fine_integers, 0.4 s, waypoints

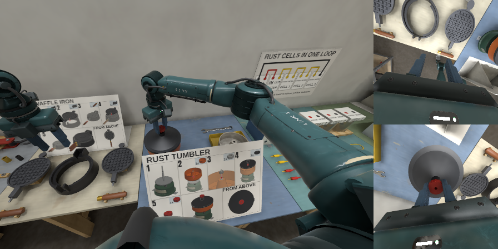R 551 -34 225, 0 0 -100, -52 85 0, 31. L 498 306 286, 1 0 -100, -1 -100 0, 50. Base. Head -16 41. Camera 110 -23 619, 73 -21 -65, -27 -96 0
55131,-3448,22494,-8530,30211,-50,3070,49840,30550,28644,31386,-86,82,5007,0,0,0,-2778,7145

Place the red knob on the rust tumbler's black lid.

55121,-3447,22444,-4100,31051,-124,22,49868,30552,28617,31390,-91,73,5007,-5,7,2,-2779,7134
